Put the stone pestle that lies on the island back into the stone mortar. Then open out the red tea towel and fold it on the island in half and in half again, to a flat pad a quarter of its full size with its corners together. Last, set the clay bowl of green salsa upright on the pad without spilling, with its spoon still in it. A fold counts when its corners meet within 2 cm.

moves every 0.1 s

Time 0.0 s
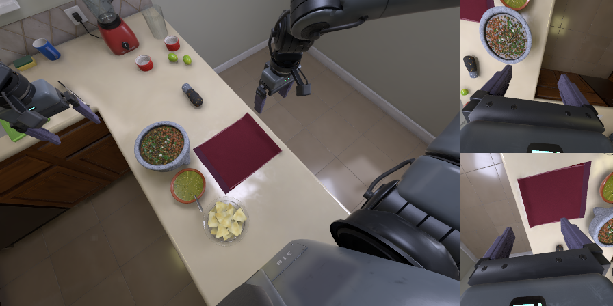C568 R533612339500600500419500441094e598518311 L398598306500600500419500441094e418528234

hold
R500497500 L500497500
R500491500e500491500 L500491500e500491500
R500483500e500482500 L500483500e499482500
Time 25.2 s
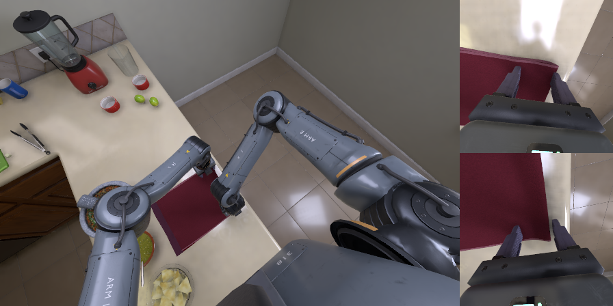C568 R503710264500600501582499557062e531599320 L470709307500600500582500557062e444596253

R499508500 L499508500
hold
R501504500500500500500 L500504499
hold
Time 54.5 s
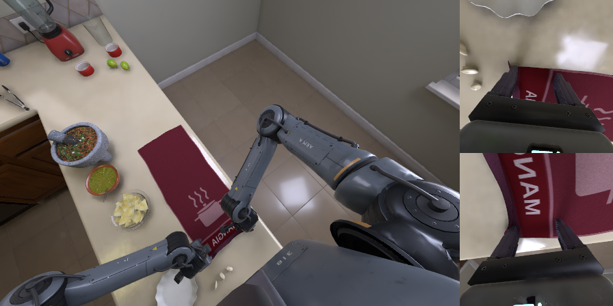C568 R514710250501600498441502580078e535609316 L471710218501600499441502580078e401609209

R506502493500500500519 L505502493499500500521
R507502491499500499500 L506502491
R506501492 L506502492e502503501
L504502494e501501501
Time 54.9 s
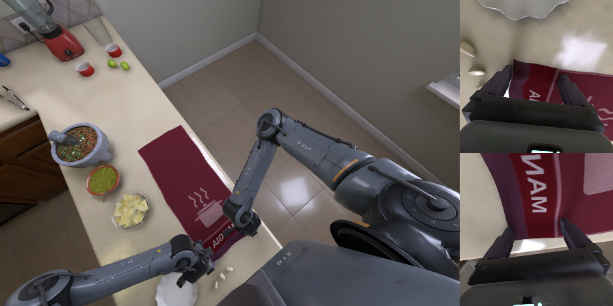C568 R516710247501600499440502580094e534611315 L473710215501600499441501581094e402611209

R503500497 L502501496e499499500
R502495499 L501495498e498497501
R502487499499500500485 L501487498499500499490e497494503
R502478497500500500500 L502478497500500500485
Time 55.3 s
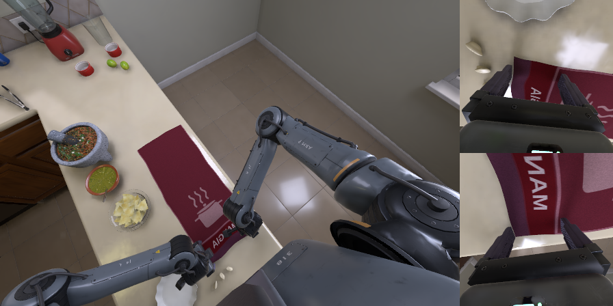C568 R517706246501600498441502580094e534610315 L474706214501600498441502581094e402610210

R503475494501500500460e486490499 L504474495501500501460
R505480492501500501463 L505480493501500501460
R506487493502500501500 L506488493501500501467
R504494495 L504495495
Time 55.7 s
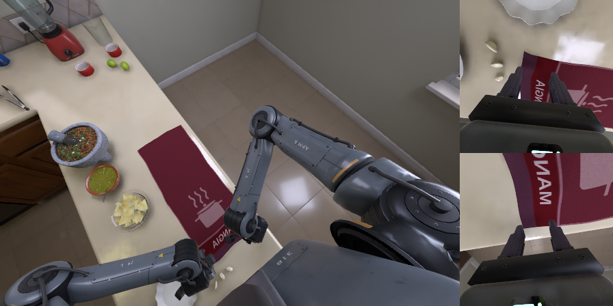C568 R519698243500600500441500580050e529607314 L476698211500600500441500581050e403609214

L501499498
L500500500
hold
R500502500 L500502500
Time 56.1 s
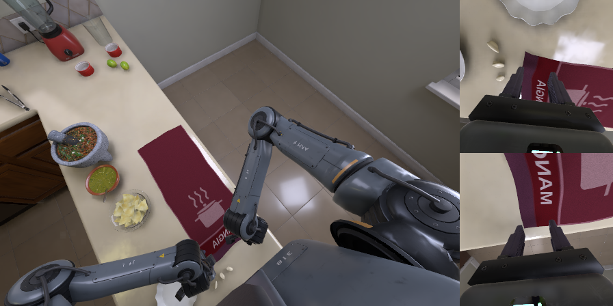C568 R519698243500600500440500580050e528607313 L476698211500600500441500581050e404609214

R498510499 L501509500500499500500
R496518498500499500500 L502518499
R497523498500498500500 L503523498500499500500
R497524498 L502524499
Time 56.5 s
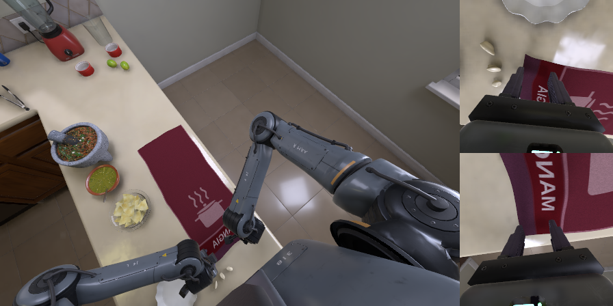C568 R518707242500600500439500579050e529611312 L477706211500600500439500580050e405613211

R498518499 L501518500500499500500
R499511500 L500511500
R500505501
L500502500
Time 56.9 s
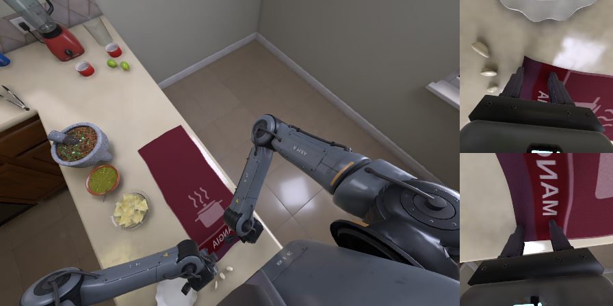C568 R518710242500600500439500579050e531613311 L477710211500600500439500579050e405615209

R500502501500500500490 L500502500500500500490
R500502501500500500490 L500502500500500500490
R500502501500500500490 L500502500500500500490
L500502500500500500490
L500502500500500500490
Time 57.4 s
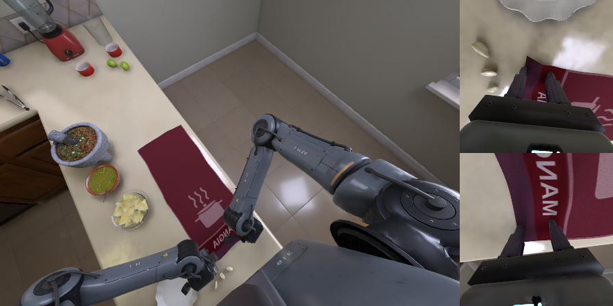C568 R518710242500600500439501579050e531613311 L477710211500600500439500579040e405615209

L500502500500500500490
R500502500500500500490 L500502500500499500490
R500502500500500500490 L500502500500499500490
R500502500500500500490 L500502499500500500490
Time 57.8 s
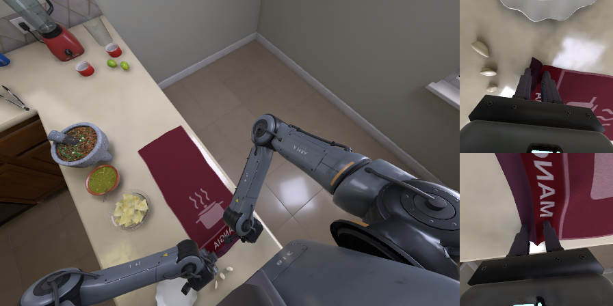C568 R518710242500600500439500579030e531613311 L477710211500600500439500579021e405615209

R500502500500500500490 L500502499500500500490
R500502500500500500490 L500502499500500500490
L500502500500500500494
R500502500500500501490 L500502499500500500495
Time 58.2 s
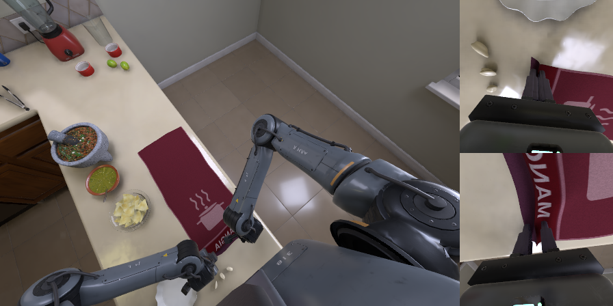C568 R518710242500600500439501579021e531613311 L477710211500600500439500579003e405615209

R500502500500500501490 L501502499e500499502
R500502500500500500490 Le500499502
R500502500500500500490
hold
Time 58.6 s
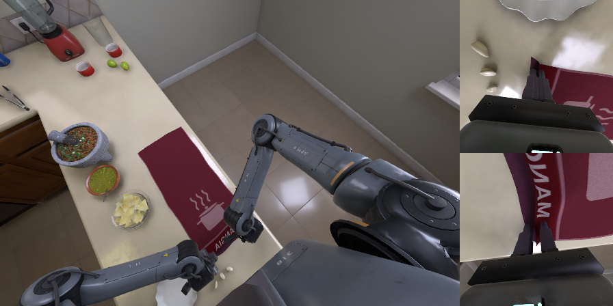C568 R518710242500600500439500579012e531613311 L477710211499600500439499579003e405614210

R501502500501501500494
R501502500501501500494
R500502500500500500495
R500502500500500500495
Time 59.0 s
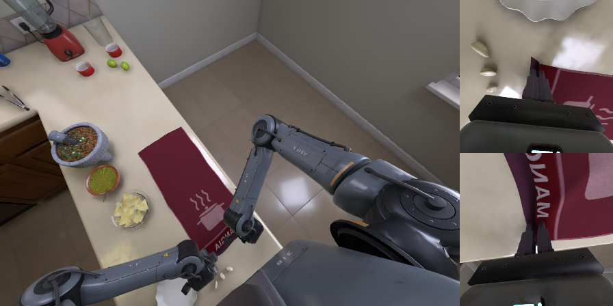C568 R518710242500600500439500579011e531613311 L477710211499600500439499579003e405614210

R500502500500500500500
R500502500500500500495
hold
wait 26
R500500501 L500500500
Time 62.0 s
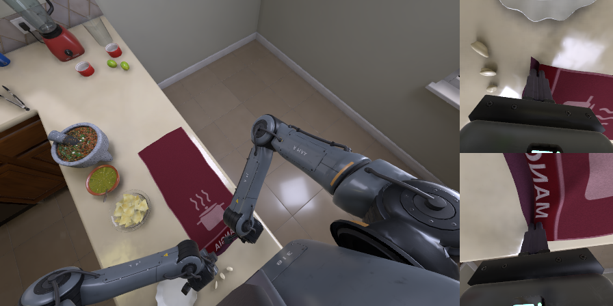C568 R518710242500600500439500579002e531613311 L477710211499600500439499579003e405614210

R499496503 L499496502
R496487506 L496487506
R492478510 L493478510
R490473514 L489473514e492481509
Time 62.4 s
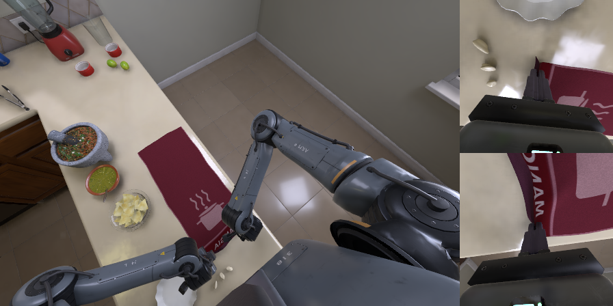C568 R516706244500600500439500579002e530609314 L476706213500600500439500579003e403611211

R488471517 L487471518e490476511
R485470521 L484471522e489473510
R482470526500501500500 L482470526500501500500
R479470529e504465516 L479470530
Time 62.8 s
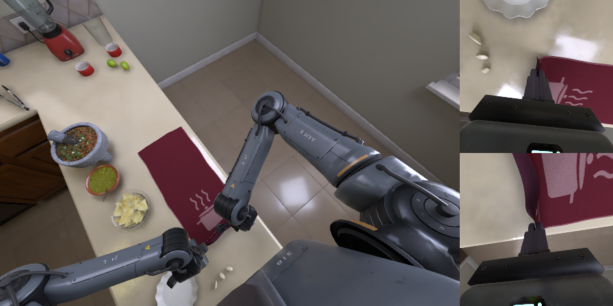C568 R510693252500600500439500579002e530597320 L469693221500600500439500579003e399599215

R479470531e499455515 L477470532e489456508
R479471530500501500500e501456513 L478470531499501500500e492455509
R479471529 L479471531e491464501
R483476523 L483477525500501500500e493475497
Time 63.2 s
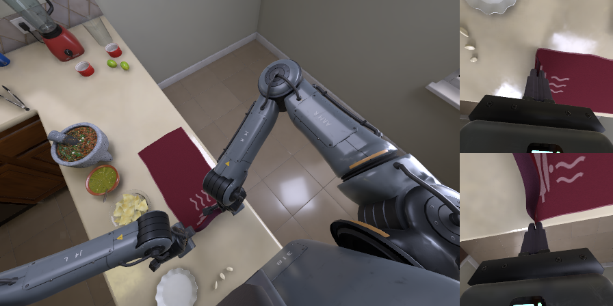C568 R500678267500600500440500580002e532579326 L459678237500600500440500580003e394582216

R488484517 L488484517
R494492510 L494491509
R498497503 L497497504
hold
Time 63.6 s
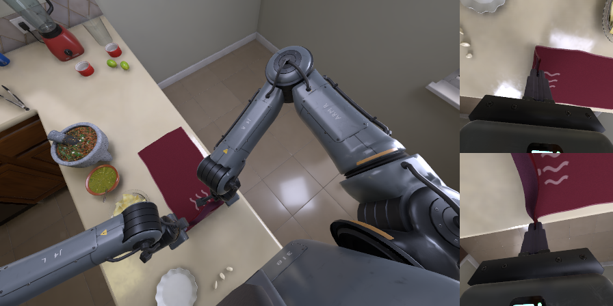C568 R496673272500600500440500580002e534574328 L455673242500600500441500581003e393577215

hold
hold
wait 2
B502500500
B508500500
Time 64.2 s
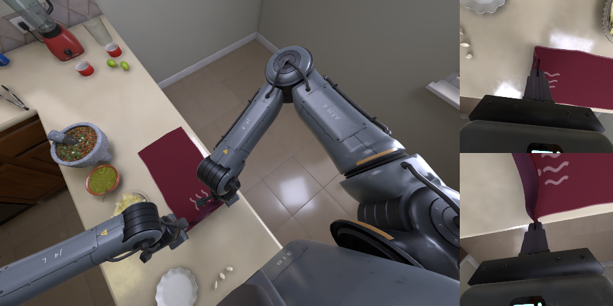C568 R496673272500600500440500580002e534574327 L455673242500600500441500581003e393577215

B518500500
B529500500
B540500500
B549500500
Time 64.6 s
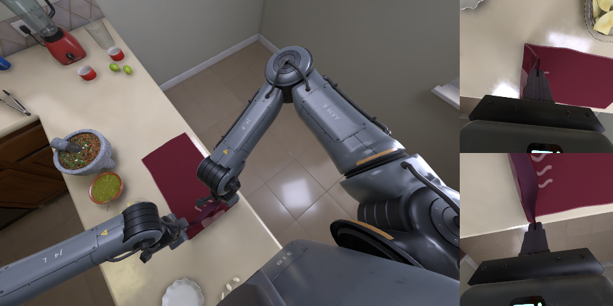C568 R497673272500600500440500580002e536574325 L455673242500600500441500581003e394577213

B556500500
B560500500
B563500500
B564500500
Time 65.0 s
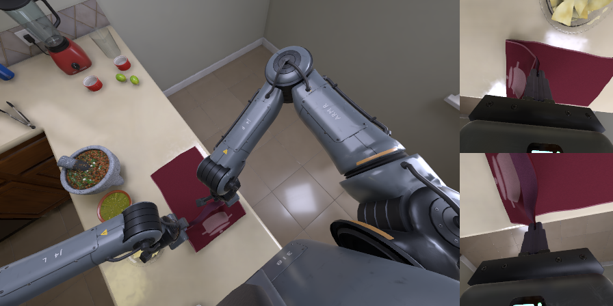C568 R496673272500600500440500580002e536574325 L455673242500600500441500581003e395577213

B564500500
B561501500
R500500500 B555501500
B548500500
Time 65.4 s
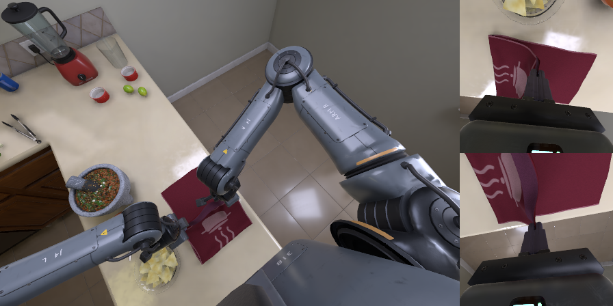C568 R496673272500600500440500580002e536574325 L455673242500600500441500581003e394577213

B540500500
B531500500
B520500500
B509500500
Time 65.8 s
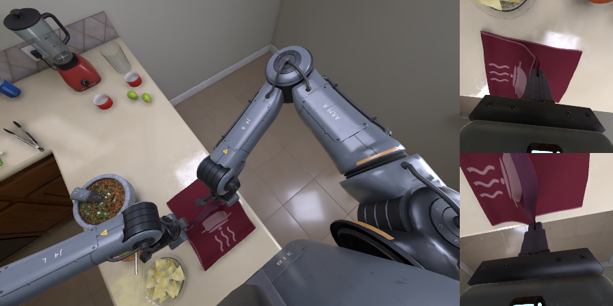C568 R496673272500600500440500580002e534574328 L455673242500600500441500581003e393577215

hold
L501500499
hold
hold
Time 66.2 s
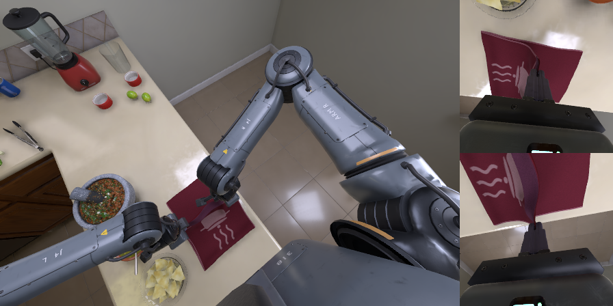C568 R496673272500600500440500580002e534574328 L455673242500600500441500581003e393577216

hold
hold
hold
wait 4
R499501501 L499501501
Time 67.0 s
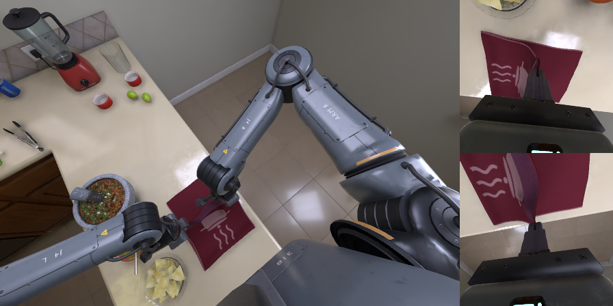C568 R496673272500600500440500580002e534574328 L455673242500600500441500581003e393577216

R496509505 L495509504
R492518509 L491518508
R487528514 L486528514
R484536519 L481535519
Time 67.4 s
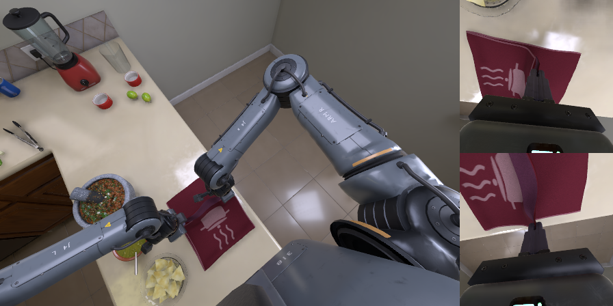C568 R492683277500600500440500580002e534579327 L450683247500600500441500581003e393581214

R482539521 L479539520
R482538521 L480539519e504515501
R484535520 L482535518
R485530518 L484530518
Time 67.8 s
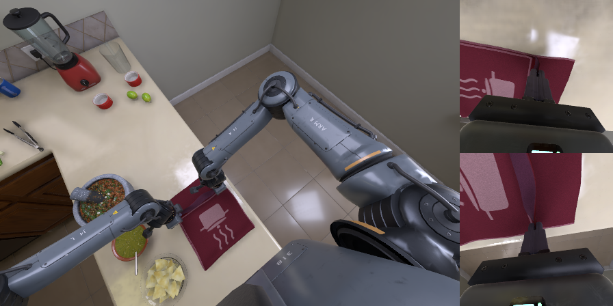C568 R484699286500600500440500580002e533588325 L441699255500600500441500581003e395588215

R487525516 L486525516
R489519514500501500500 L489519514
R492513510 L492513511
R495509507500500500540 L495508507500500500540
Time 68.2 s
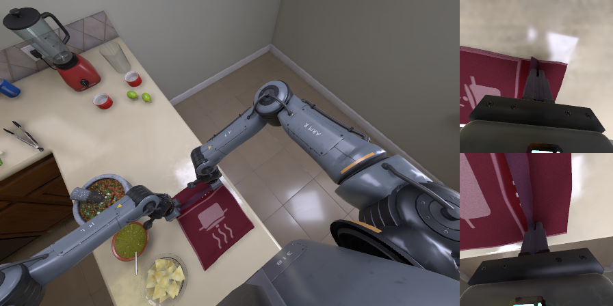C568 R480707292500600499441501581002e531593322 L437707261500600500441500581003e397593217

R498504504500500500540 L497504503500500500540
R499501501501500500540 L499501502501500500540
R500500500501500501540 L500500500501500500540
R500500500500500501540 L500500499500500500540
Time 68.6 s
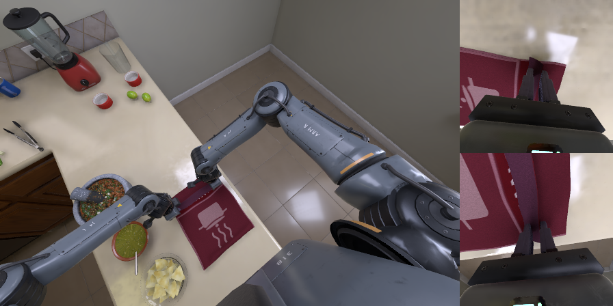C568 R479708292500600500441500581026e530593322 L436708261500600500441500581023e397594217

R501500501500500500540 L501500500500500500540
R500500500500500500540 L500500500500500500540
R500500500500500500533 L500500500500500500532
R500500500
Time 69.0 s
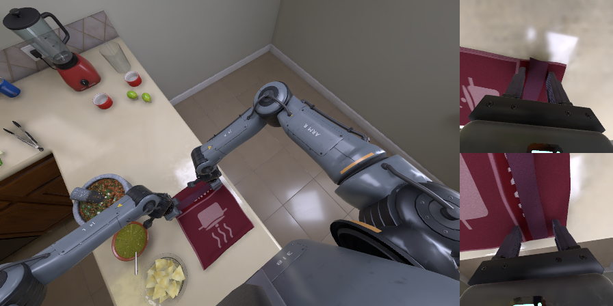C568 R480708292500600500441500581071e530593322 L436708261500600500441500581052e397594217

hold
hold
hold
R500499500 L500499500
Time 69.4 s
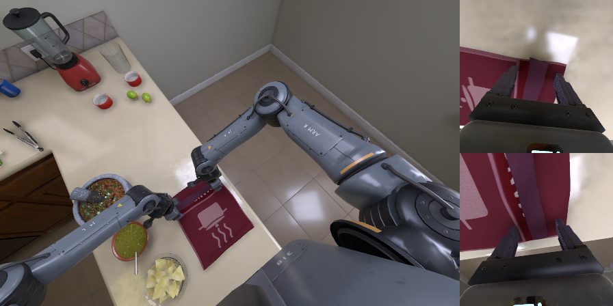C568 R479708292500600500441500581075e530593322 L436708261500600500441500581075e397594217

R500494500 L500494500
R500488500500500500497 L500488500
R500483499 L500483500
R502481497 L502481498500500500479
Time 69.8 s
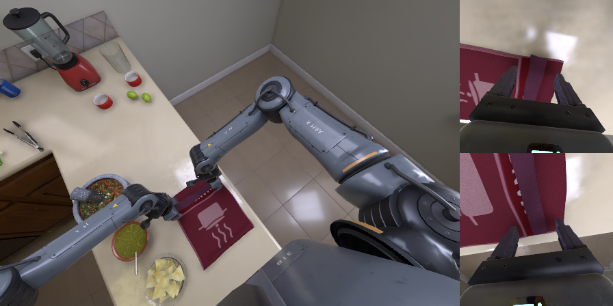C568 R480703292500600500441500581075e531590323 L436703261500600500441500581075e396591216

R504485495 L504485494e496489499
R506491492501500500500 L506491491500500501460
R508496489501500500460 L507496489501500501460
R508499488501500501460 L508499489501500501460
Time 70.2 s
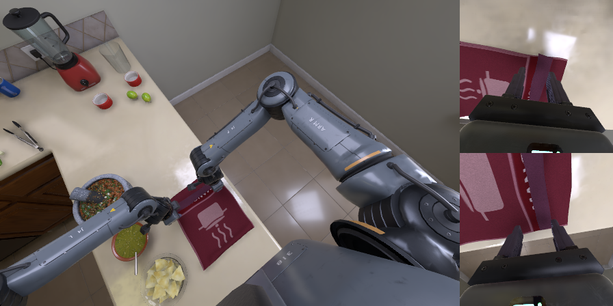C568 R482698289499600501441499580058e532588324 L439698258499600501441498581044e394588215

R507503490501500501460 L508503490501500500470
R507507492501500500469 L507507492501500500484
R504513494500500500500 L504513494
R502518496 L502518497
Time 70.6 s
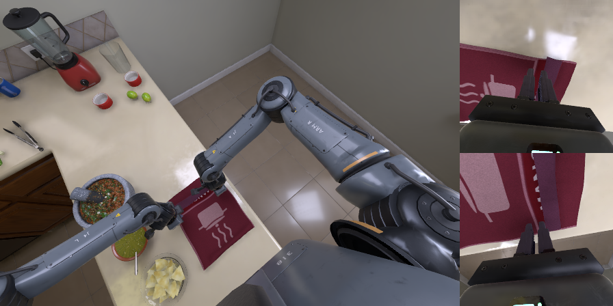C568 R485703285499600502441498581013e532591324 L442703254499600502441497580014e395591213

R501519499 L501519499
R500517500 L500517499
R500513501 L500513500
R500509500 L500509500
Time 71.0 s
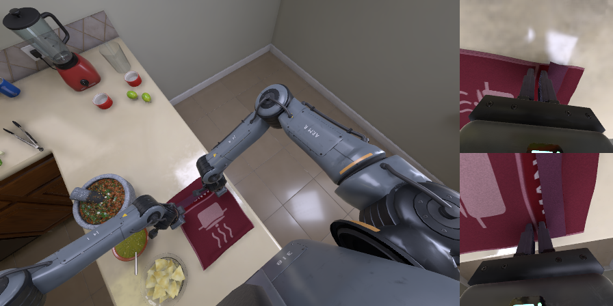C568 R485709285499600502441498580013e532595322 L442709254499600502441497581014e397595214

hold
R499501500500500500516 L500501501500500500516
R498501503 L498502503
R496501506500500500532 L495501506500500500532
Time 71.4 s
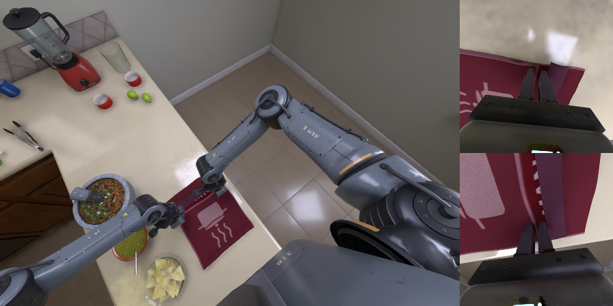C568 R484710286499600502441498580013e532596321 L441710255499600502441498581014e397596214

R494501508 L494501508
R494501509500500501540e497496500 L494501508500500500540
R496501507500500501532 L496502507500500500533
R496501506500500500534 L496502506500500500535
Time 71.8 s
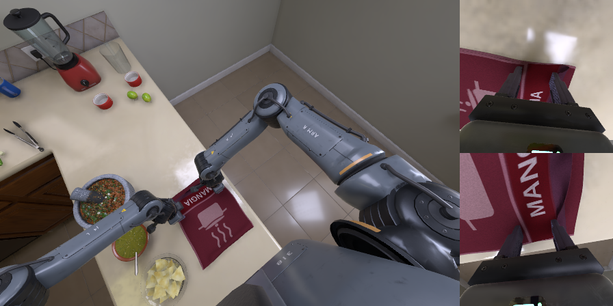C568 R482710289498600502441497580065e531594321 L439710258499600502441498581064e397596215

R496501506 L495502506
R495501507500500500522 L494502506501500500522e501497504
R495501508 L494502507e501497504
R495501508 L495502506e501500502
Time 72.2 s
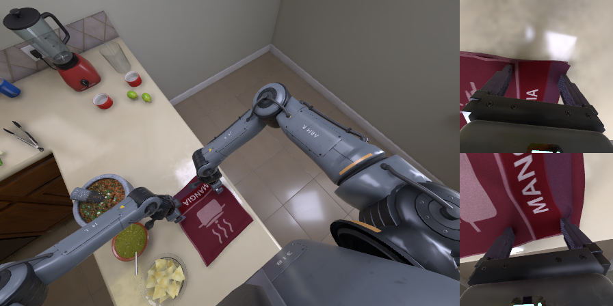C568 R480710292499600501441498580094e530594321 L437710261499600502441498581094e398594217

R497501505 L497502504
R498500503 L498500502
R500493501 L499493501
R500483501501500500490 L499484501501500501490
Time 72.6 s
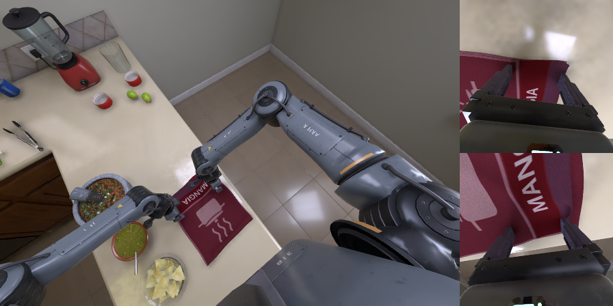C568 R479707293499600502441498580094e530593322 L436707262499600502441498581094e397593217

R497472503500500500500 L498472503500500500500
R496467504499500500476 L496466504499500500476
R496471506499500499500 L496471506498500499500
R497480505499500498500 L497480505
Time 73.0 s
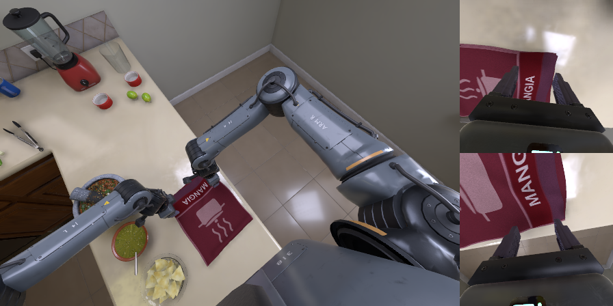C568 R478695295500600501441499580070e531585325 L435695264500600501441499581070e395586216

R498490502499500499500 L498490502
hold
L500500500
R500500500
